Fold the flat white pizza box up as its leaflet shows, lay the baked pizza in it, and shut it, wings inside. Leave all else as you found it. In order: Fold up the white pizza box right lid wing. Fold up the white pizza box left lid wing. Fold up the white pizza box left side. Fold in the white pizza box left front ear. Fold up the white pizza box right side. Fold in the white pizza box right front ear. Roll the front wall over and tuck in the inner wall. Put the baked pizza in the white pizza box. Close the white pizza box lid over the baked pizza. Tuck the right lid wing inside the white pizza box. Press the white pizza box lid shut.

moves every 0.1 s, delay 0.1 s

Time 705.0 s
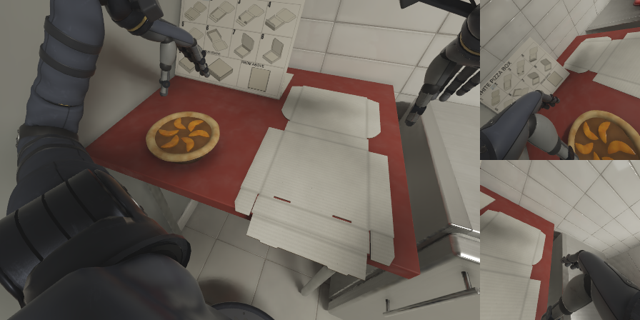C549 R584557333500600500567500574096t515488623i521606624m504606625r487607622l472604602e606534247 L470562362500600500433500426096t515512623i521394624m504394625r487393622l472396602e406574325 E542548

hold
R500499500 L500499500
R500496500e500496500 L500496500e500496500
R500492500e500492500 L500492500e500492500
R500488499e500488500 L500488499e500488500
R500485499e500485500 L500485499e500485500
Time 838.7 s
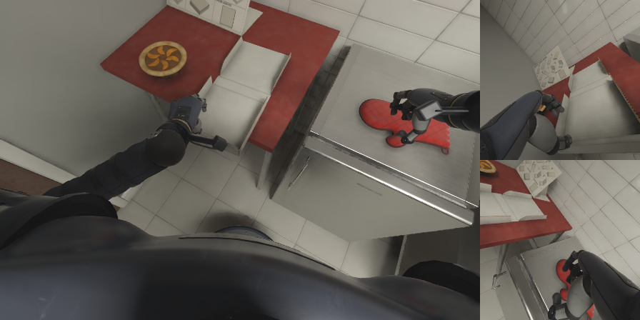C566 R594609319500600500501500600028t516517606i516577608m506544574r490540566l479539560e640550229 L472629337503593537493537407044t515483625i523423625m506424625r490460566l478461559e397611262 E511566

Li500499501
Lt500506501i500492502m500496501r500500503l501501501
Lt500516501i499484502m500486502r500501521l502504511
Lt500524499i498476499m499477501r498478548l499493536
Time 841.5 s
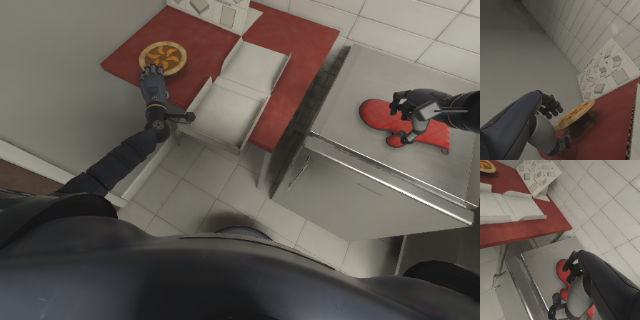C566 R594609319500600500501500600028t516517606i516577608m506544574r490540566l479539560e640551229 L434643387486556581510583444046t515484624i521422625m504422625r488422622l472420609e404615267 E511566

L498505517
L497505525
L496503527
L496501525
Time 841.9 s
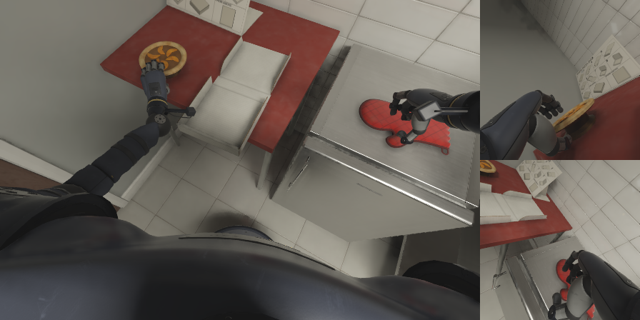C566 R594609319500600500501500600028t516517606i516577608m506544574r490540566l479539560e640550229 L432644396485556581510583444046t515484624i521422625m504422625r488422622l472420609e408615273 E511566

L496500523
L497500517
L498500508
hold
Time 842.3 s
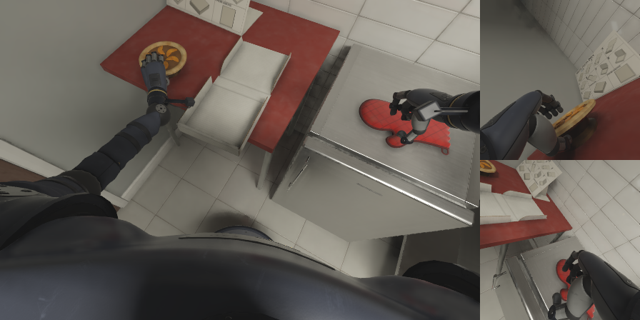C566 R594609319500600500501500600028t516517606i516577608m506544574r490540566l479539560e640550228 L431645403486556581510583444047t515484624i521422625m504422625r488422622l472420609e411614279 E511566

hold
hold
Lt500495501i500504501m500505500r500505500l500505500
hold
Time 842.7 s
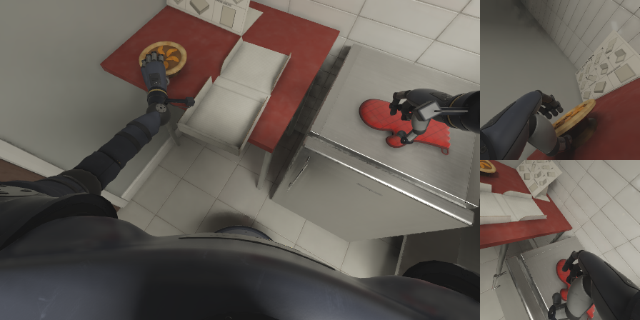C566 R594609319500600500501500600028t516517606i516577608m506544574r490540566l479539560e640550229 L431645403486556581510583444045t515483624i521423625m504423625r488423622l472421609e411614279 E511566

Lt500495500i500505500m500505500r500505500l500505500
Lt500500499i500507500m500505500r500505500l500505500
Lt500501500i500507500m500505500r500505500l500505500
Lt500501500i500506500m500505500r500505500l500505500
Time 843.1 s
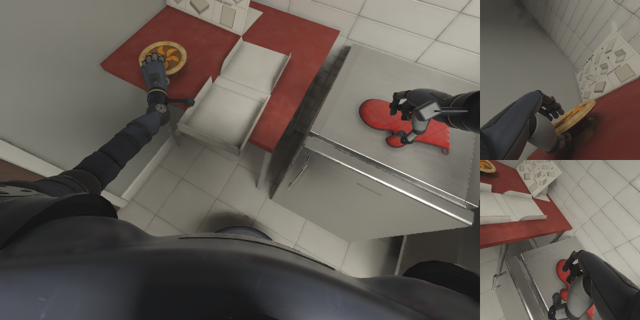C566 R594609319500600500501500600028t516517606i516577608m506544574r490540566l479539560e640550229 L431645403486557581510582444035t515481624i521431626m504430625r488430622l472428609e411614279 E511566

Li501507499m500505500r500505500l500505500
Li501507500m500505500r500505500l500505500
Li500506500m500505500r500505500l500505500
Li500505500m500506500r500505500l500505500
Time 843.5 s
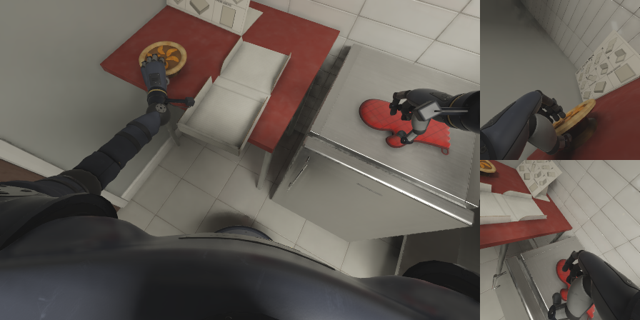C566 R594609319500600500501500600028t516517606i516577608m506544574r490540566l479539560e640550229 L431645403485556581510583444029t515481624i521439626m504436626r488436622l472434609e411614279 E511566

Li500506500m500506500r500505500l500505500
Li500506500m500506500r500505500l500505500
Li500506500m500506500r500505500l500505500
Li500506500m500506500r500505500l500505500
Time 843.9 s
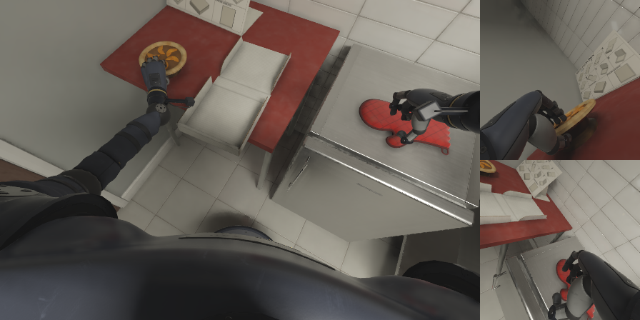C566 R594609319500600500501500600028t516517606i516577608m506544574r490540566l479539560e640550229 L431645403486556581510583444023t515481624i521445626m504442626r488441622l472439609e411614279 E511566

Lm500506500r500505500l501505500
Lt501489499i499505498m500501499r500508500l501508500
L500500500t502476495i499510495m500503497
Lt503464489i498516492m501506495
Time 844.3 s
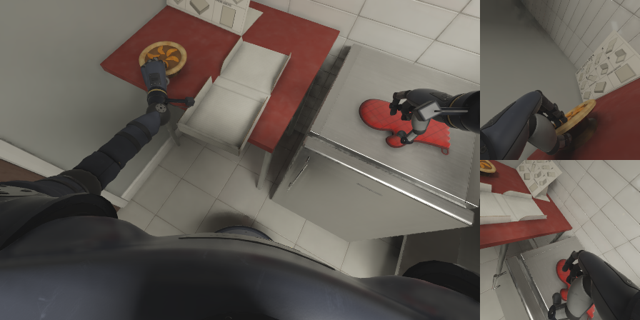C566 R594609319500600500501500600028t516517606i516577608m506544574r490540566l479539560e640550229 L431644403485556581510583445016t515479624i521448626m504446625r487449622l472448609e411614279 E511566

Lt503465488i498518491m501508495r501506497
Lt503466488i496521491m501511495r501508496l500502500
Lt502467488
Li495522490
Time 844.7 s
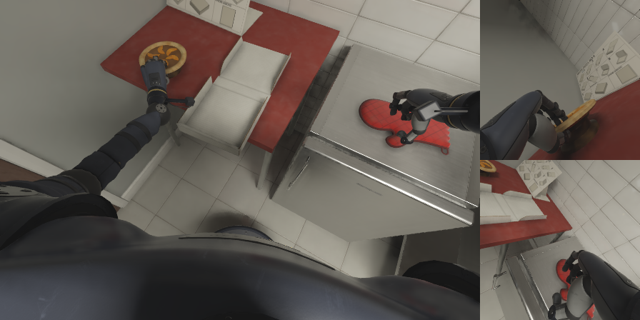C566 R594609319500600500501500600028t516517606i516577608m506544574r490540566l479539560e640551229 L431644403485555582510583446014t516475624i522447626m505446625r487449623l473451609e411614280 E511566

Lr502509496
hold
hold
L499494500503499500500
L499485500509499501500
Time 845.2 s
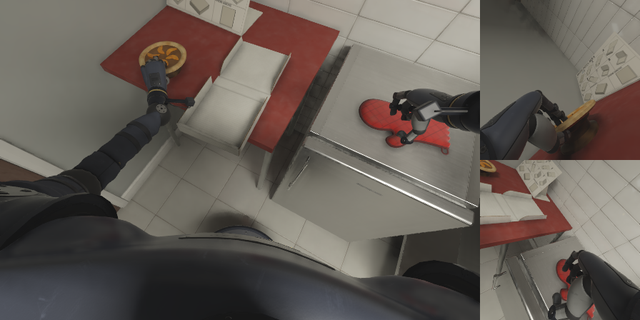C566 R594609319500600500501500600028t516517606i516577608m506544574r490540566l479539560e640551229 L431643403485554583509584447013t516475624i523448626m505447625r487449623l473451609e411614280 E511566

L498482500513499502500
L498482499514500502500t501472490i496523489m500508496r502510495
L500480499515500503500
L500479499516500503500
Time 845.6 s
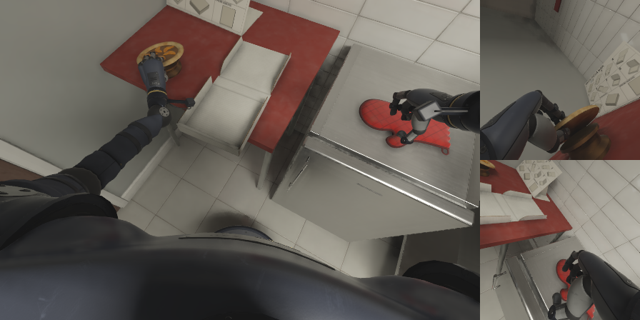C566 R594609319500600500501500600028t516517606i516577608m506544574r490540566l479539560e640550228 L431635403483537591507593464007t517471623i522448626m504450624r487452622l473451609e411613281 E511566

L501479500516500503500
L500479500515500502500
L500486499509500501500
Lt498473490i497523488m500505497
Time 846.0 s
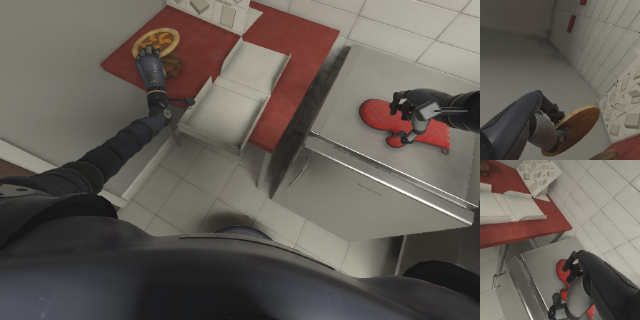C566 R594609319500600500501500600028t516517606i516577608m506544574r490540566l479539560e640550228 L431626403482516597503599484007t517471623i522448626m504451624r487453621l473451609e413612284 E511566

L500499499501500501500
hold
hold
hold
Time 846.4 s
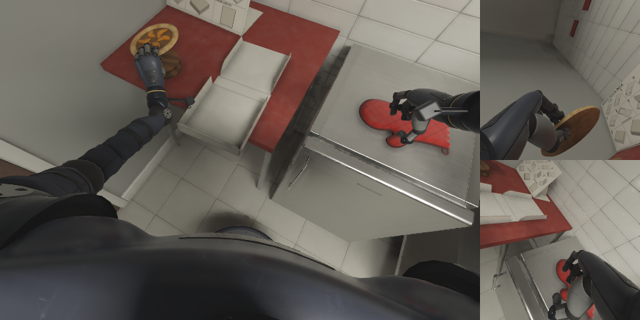C566 R594609319500600500501500600028t516517606i516577608m506544574r490540566l479539560e640550229 L431626403482515597503599485006t517471623i521449626m504451624r487453621l473451609e413612285 E511566

hold
L498485484501499501500
L495470467500498502500t497473490m501504498r502508496
L493462459500498502500
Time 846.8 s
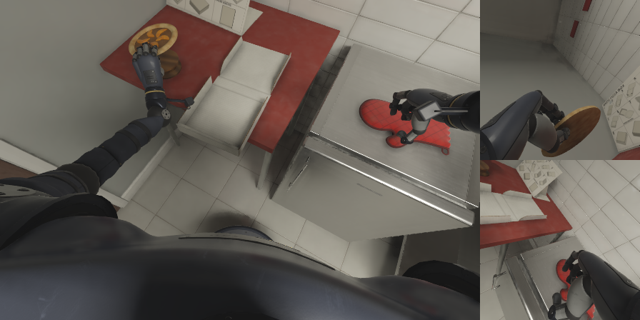C567 R594609319500600500501500600028t516517606i516577608m506544574r490540566l479539560e640550228 L430620396480515597502599485006t517471623i521449626m504451624r487453621l473451609e406612277 E511566

L494463460501499502500
L495463462501498502500
L495464463500498503500
L495464462500498503500
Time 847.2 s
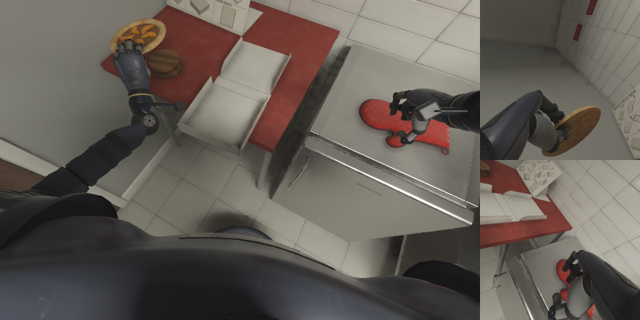C566 R594609319500600500501500600028t516517606i516577608m506544574r490540566l479539560e640550228 L427605380478516596499599484007t517471623i521449626m504450624r487453621l473451609e394608263 E511566

L497466461501498502500
L507474462501498502500
L519486465501498502500t496473490r503509495
L533502474501498502500
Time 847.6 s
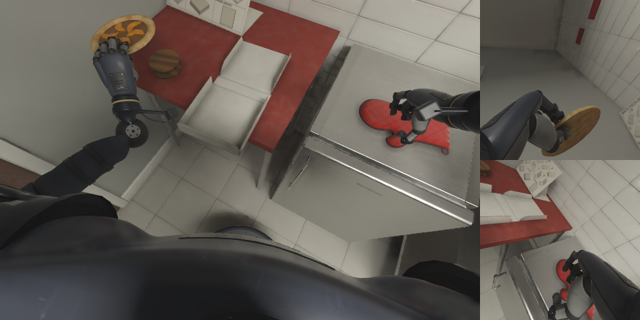C566 R594609319500600500501500600028t516517606i516577608m506544574r490540566l479539560e640551229 L430594364475515595496598483007t516471623i521449626m504450624r487453621l473451609e388604254 E511566

L542515484501498502500e525524499
L545521489
L544521489500499502500m500503498r502508495
L543521488
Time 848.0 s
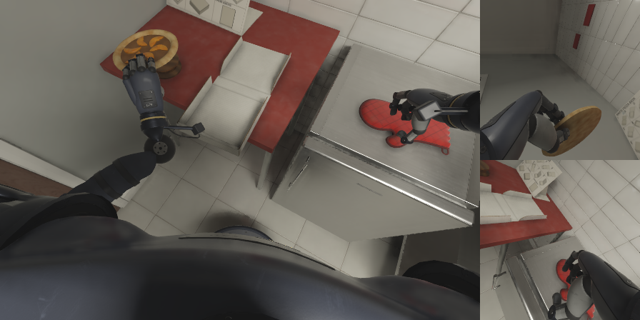C566 R594609319500600500501500600028t516517606i516577608m506544574r490540566l479539560e640550228 L448602357472515595494598483007t516472623i521449626m504450624r488453622l473451609e400614253 E511566

L543522487500499502500
L544522488t496473491i498523488r500506496
L544522488500499501500
L544521488500499501500
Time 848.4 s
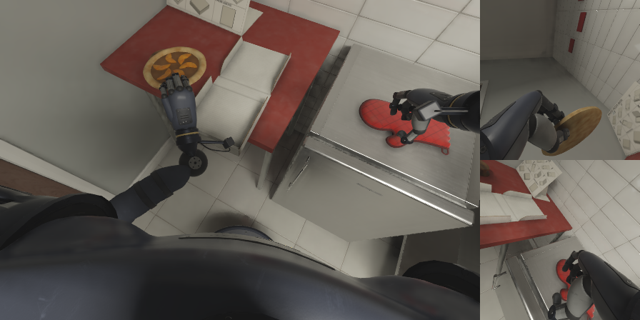C566 R594609319500600500501500600028t516517606i516577608m506544574r490540566l479539560e640550229 L466611352469515594493598482007t515472623i520449626m504450624r488452621l473451609e416623252 E511566

L544521488500499502500t497473490m501503499r502508495
L544522488
L542522489499500501500
L538522491496499500500r501507496
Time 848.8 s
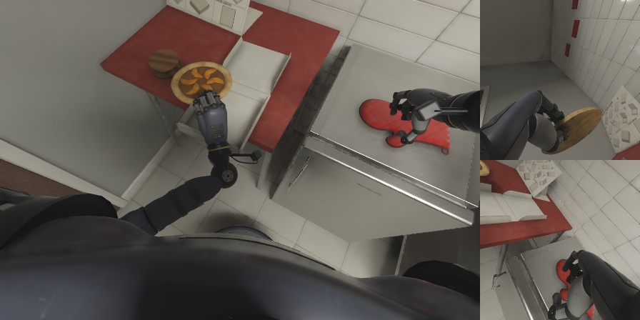C566 R594609319500600500501500600028t516517606i516577608m506544574r490540566l479539560e640550229 L483619348468514594491598482007t515472623i520449626m505450624r488452621l473451609e428627253 E511566

L532521494492499498500
L518517498488500495500
L505513502486500494500
L499507503490500496500
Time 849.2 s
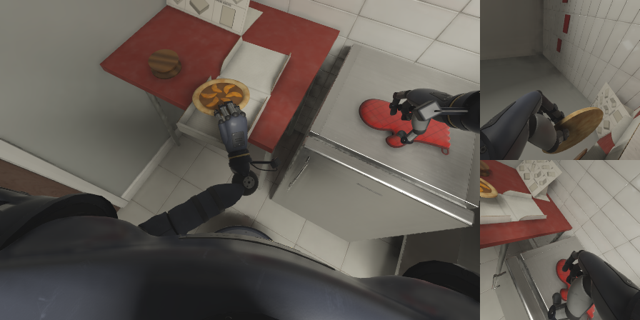C566 R593609319500600500501500600028t516517606i516577608m506544574r490540566l479539560e640550229 L494628346468528590496595469007t514472623i520449625m505450625r488451621l473451609e440629251 E511566

hold
hold
hold
L498504501496500497500
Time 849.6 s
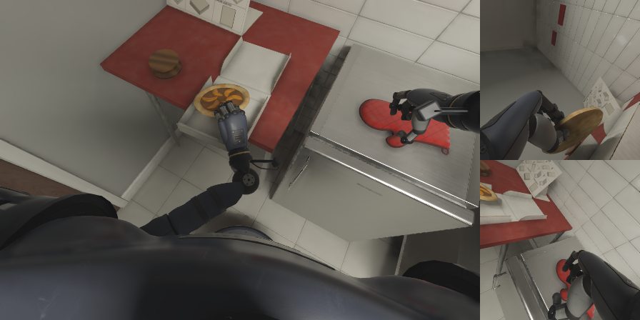C566 R594609319500600500501500600028t516517606i516577608m506544574r490540566l479539560e640550229 L494630347469535588498593463007t514472623i520449625m505450625r488451621l473451609e441629249 E511566

L496509503492499494500e500500501
L497512503492498494500e498500507
L498513503495499496500e499500507
L499514502497499497500e501500502
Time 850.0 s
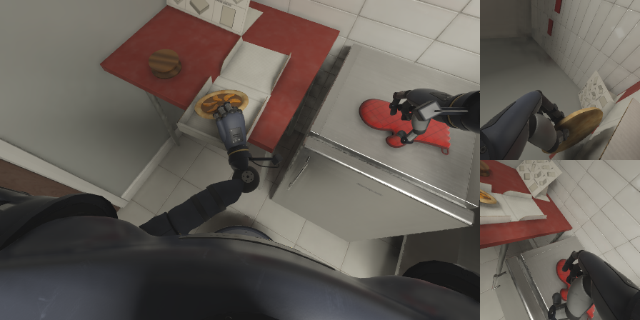C566 R594609319500600500501500600028t516517606i516577608m506544574r490540566l479539560e640550229 L493634348470546584506589454007t514472623i520449625m505450625r488451621l473451609e441629250 E511566

L499512500497499497500
L501509498496499496500
L501508497494499495500
L501505498495499497500
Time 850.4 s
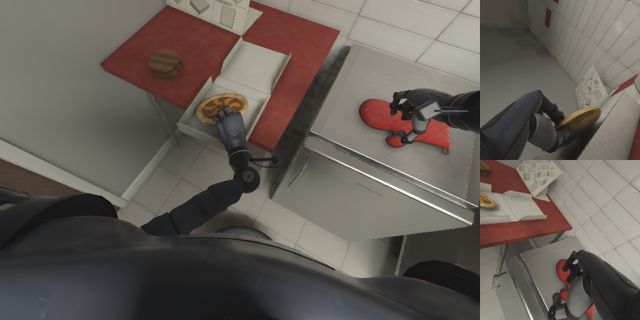C566 R594609319500600500501500600028t516517606i516577608m506544574r490540566l479539560e640550229 L493640348472553580512585448007t514473624i520450625m505450624r488452621l473451609e442629250 E511566

hold
Lt499471489m500501499
hold
Lt499489497i500503498m500491502r499491502l499494500
Lt500501500i499494501m500493500r500493501
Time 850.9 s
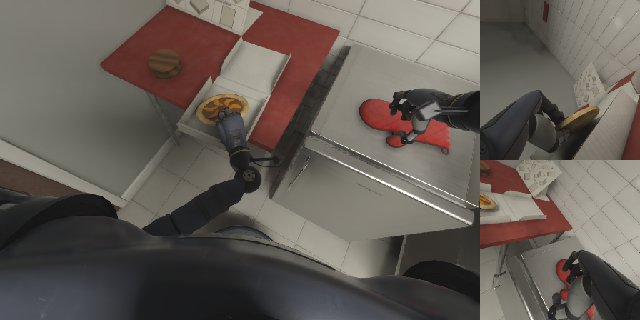C566 R594609319500600500501500600028t516517606i516577608m506544574r490540566l479539560e640550229 L493640347472555579513584447007t514473624i520451625m505450624r488452621l473451609e443629249 E511566

Lt501500500i499493501m501492501r500489503l496488503
Lt501501500i499486503m501486505r500486504l497488502
Li500486503m501486505r500486504l498487502
Li501486502m501486504r499486503l499487501
